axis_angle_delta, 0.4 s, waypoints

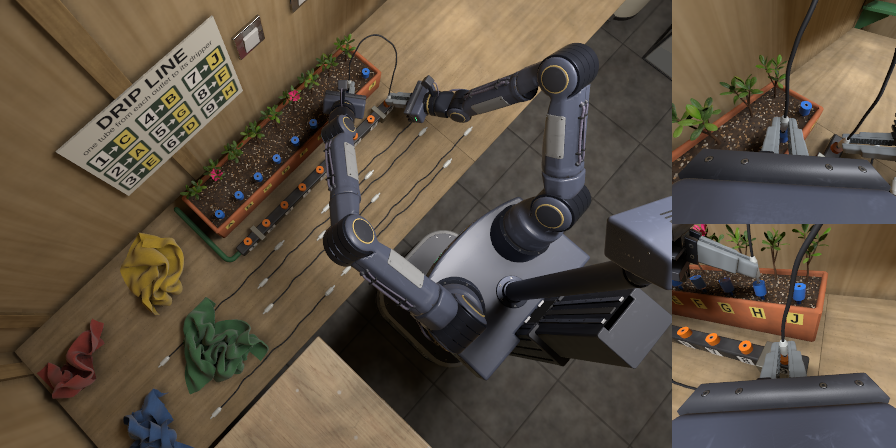R 598 -188 72, 82 29 -50, 34 -94 0, 11. L 697 -103 136, 50 -71 -50, -82 -57 0, 11. Base. Camera 275 393 1307, 14 -15 -98, -72 -69 0

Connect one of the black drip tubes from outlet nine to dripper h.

right position: 0.1 0.0 -0.7; gripper: 0.0
left position: 0.1 0.1 -0.8; rotation: -0.93 -0.25 -0.27 0.5; gripper: 0.0
base: 0.0 0.0 0.0
